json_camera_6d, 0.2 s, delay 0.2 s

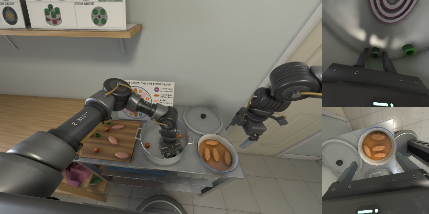R 358 125 499, 0 72 70, -12 69 -71, 110. L 55 289 620, 6 86 51, 95 -20 22, 40. Base. Camera 663, 0 -72 -70
{"right": {"position": [0.358, 0.125, 0.499], "rotation": [0.993, 0.082, -0.085, -0.119, 0.692, -0.712], "gripper": 0.110}, "left": {"position": [0.055, 0.289, 0.620], "rotation": [-0.292, -0.472, 0.832, 0.954, -0.201, 0.221], "gripper": 0.040}, "base": [0.000, 0.000, 0.000]}

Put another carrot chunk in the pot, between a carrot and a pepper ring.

{"right": {"position": [0.358, 0.125, 0.500], "rotation": [0.993, 0.082, -0.085, -0.119, 0.692, -0.713], "gripper": 0.110}, "left": {"position": [0.051, 0.280, 0.614], "rotation": [-0.293, -0.473, 0.831, 0.954, -0.204, 0.220], "gripper": 0.041}, "base": [0.000, 0.000, 0.000]}
